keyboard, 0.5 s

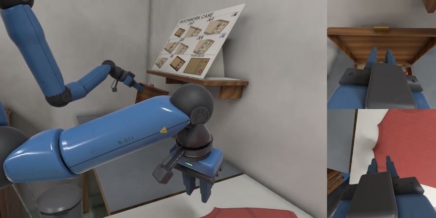R 97 283 393, 20 94 28, 80 1 -59, 28. L -125 174 1175, 73 52 45, 41 19 -89, 28. Base. Camera 420, 2 24 97, 100 -6 0

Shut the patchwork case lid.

L> d29 r35 w19 k5 q2 l12
